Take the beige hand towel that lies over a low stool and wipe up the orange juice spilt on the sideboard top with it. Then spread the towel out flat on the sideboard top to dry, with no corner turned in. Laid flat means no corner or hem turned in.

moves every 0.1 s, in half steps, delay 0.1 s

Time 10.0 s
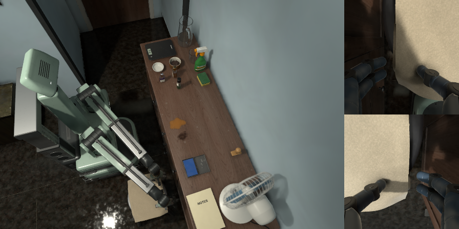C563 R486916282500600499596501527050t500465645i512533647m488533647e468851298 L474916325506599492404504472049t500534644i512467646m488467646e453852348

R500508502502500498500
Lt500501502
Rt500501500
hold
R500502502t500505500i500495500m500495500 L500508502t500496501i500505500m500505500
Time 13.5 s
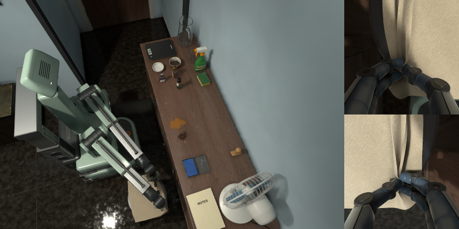C563 R480913280500600500596500527000t500493646i512505647m488504647e461848297 L468913323507599492404505472000t500508646i512494647m488495647e447850347

R500458500e502462500 L500460502e500462500
R500448500e502452500 L500448502e500452500
R500444500e502448500 L500442502e500446500
R500448500e502452500 L500448502e500450500
R500452500e502454500 L500450502e500452500
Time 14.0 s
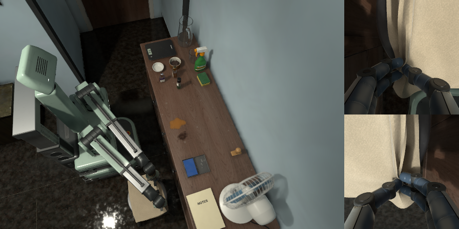C563 R480903280500600500596500527000t500493646i512505647m488504647e461839297 L468904323507599492404505472000t500508646i512494647m488495647e447840347

R500450500e502452500 L500450502e500452500
R500450500e502452500 L500450502e500452500
R500448500e502450500 L500448502e500450500
R500446500e502448500 L500446502e500448500
R500448500e502450500 L500446502e500448500
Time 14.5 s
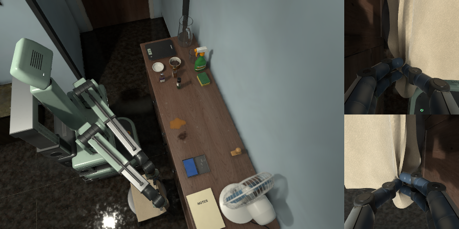C563 R480893280500600500596500527000t500493646i512505647m488504647e461828297 L468893323507599492404505472000t500508646i512494647m488495647e447830347

R500450500e502452500 L500448502e500450500
R500448500e502450500 L500448502e500450500
R500446500e502448500 L500446502e500448500
R500444502e502446500 L500444502e500446500
R502446502e502448500 L502444502e500448500
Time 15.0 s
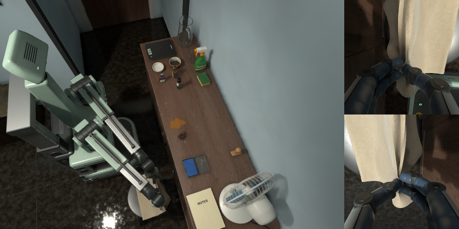C563 R480882280500600500596500527000t500493646i512505647m488504647e461817297 L468882323507599492404505472000t500508646i512494647m488495647e447819347

R502450500e502452500 L502450502e500452500
R500446500e502448498 L502446502e500448500
R500446500e500448498 L500446502e500448500
R500444500e500448500 L500444502e500446500
R500446500e502448500 L500446502e500448500
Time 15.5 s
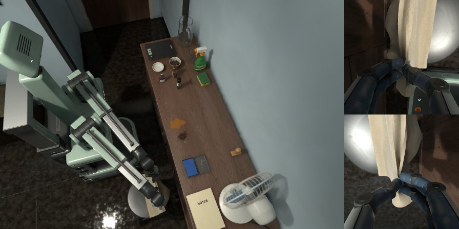C563 R480871280500600500596500527000t500493646i512505647m488504647e461807297 L468871323507599492404505472000t500508646i512494647m488495647e447808347

R500452500e502454500 L500452502e500452500
R500462502e502464500 L500462502e498462500
Re502478500 Le500478500
R500488500
hold
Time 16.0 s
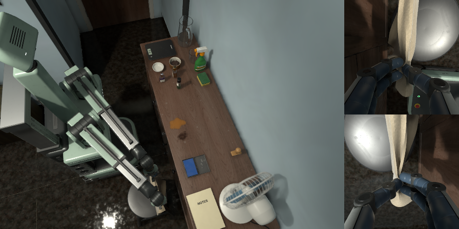C563 R480865280500600500596500527000t500493646i512505647m488504647e461800297 L468865323507599492404505472000t500508646i512494647m488495647e447801347

L500496502
hold
hold
hold
hold
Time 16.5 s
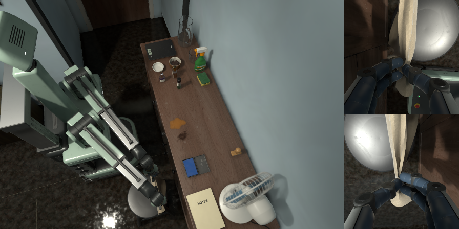C563 R480864280500600500596500527000t500493646i512505647m488504647e461800297 L468865323507599492404505472000t500508646i512494647m488495647e447801347

hold
hold
hold
R501480504 L501480504502500500500
R505460507 L503460507502500502500
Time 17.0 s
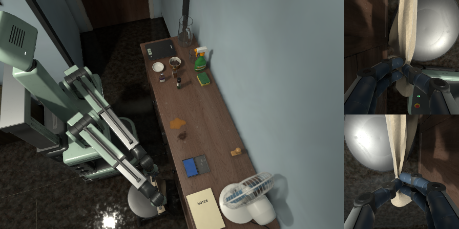C563 R480864280500600500596500527000t500493646i512505647m488504647e461800297 L468865323507599492404505472000t500508646i512494647m488495647e447801347

R508426511 L506426511503500505500
R512396514 L510396516505500505500
R513372518 L513372518507500505500
R515360521 L515362523507500505500
R515360531 L513360530505500507500
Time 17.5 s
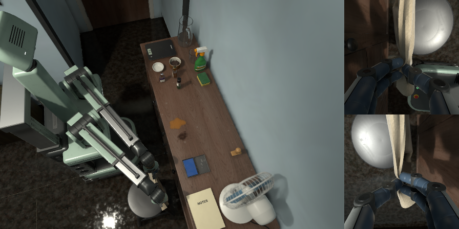C563 R482844283500600500596500527000t500493646i512505647m488504647e463782299 L470844326504600496404503472000t500508646i512495647m488495647e451783347

R516364541500500502500 L514364541505500505500
R515372559 L513374561505502505500
R514380577 L514382579505502505500
R514388593 L514390593
R512394603 L512396601504500503500
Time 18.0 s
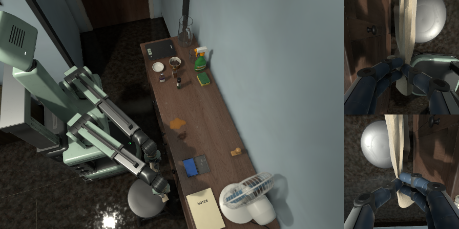C563 R485820293500600500596500527000t500493646i512505647m488504647e465765306 L473820337501600499404501473000t500508646i512495647m488495647e454764353

R509406609 L509408611
R506422616 L504422616
R498446625500500500500 L496446627
R491466634 L491468636
R484482641 L486484643
